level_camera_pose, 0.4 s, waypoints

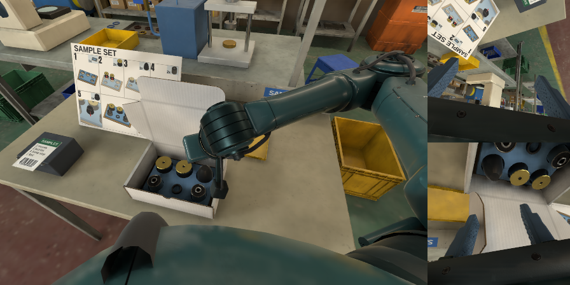R -16 366 295, -17 85 50, -95 -1 -31, 60. L -410 96 353, -35 78 52, -84 -1 -55, 110. Base. Head -17 49. Camera 552, 0 75 66, 100 0 0
R496592324483585550405499469060 L398524338465578552416499445110 B500500500 E500500

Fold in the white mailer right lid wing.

R503592321483585550405499469060
